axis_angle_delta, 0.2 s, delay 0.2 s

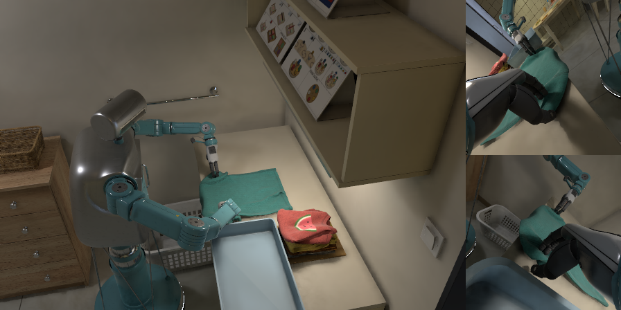R 463 -110 27, 1 11 -99, 6 99 11, 36, tips 15 21 124, 21 73 125, 4 72 125. L 474 237 26, 1 -11 -99, -7 99 -11, 38, tips 15 -21 124, 21 -73 125, 4 -73 125. Base. Camera 270 -1426 1378, 15 79 -60, 98 -21 -3

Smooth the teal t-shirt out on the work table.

right position: 0.1 0.1 -0.4; gripper: 3.6; thumb: 0.0 0.0 0.0; index: 0.0 0.0 0.0; middle: 0.0 0.0 0.0
left position: 0.0 0.0 -0.3; gripper: 3.8; thumb: 0.0 0.0 0.0; index: 0.0 0.0 0.0; middle: 0.0 0.0 0.0
base: 0.0 0.0 0.0
